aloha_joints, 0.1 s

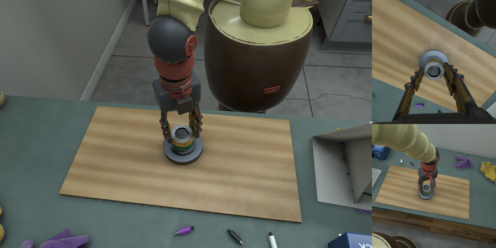R joints 45 12 33 99 0 36 -55, 398 -360 87, 0 0 -100, -18 98 0, 56. Torso joints 255. Camera 783 -405 633, -60 9 -80, 21 98 -5
[0.778, 0.208, 0.569, 1.733, 0.003, 0.629, -0.956, 0.42, 0.255]

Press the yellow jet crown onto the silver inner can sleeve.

[0.778, 0.212, 0.570, 1.730, 0.003, 0.625, -0.956, 0.35, 0.255]
